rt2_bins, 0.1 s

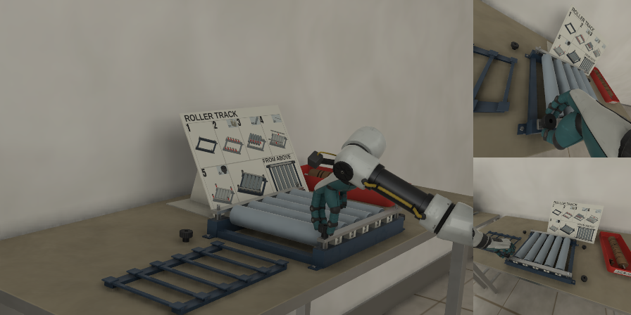R 503 -250 90, 0 0 -100, 71 -70 0, 27, tips 16 25 125, 25 67 126, 5 67 125, -10 43 56, -22 42 51. Base. Camera 89 1221 532, 39 -90 -19, -91 -40 5

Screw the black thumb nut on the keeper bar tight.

0 128 128 128 128 128 154 133 128 123 128 128 133 128 128 132 128 128 127 131 128 127 129 128 128 128
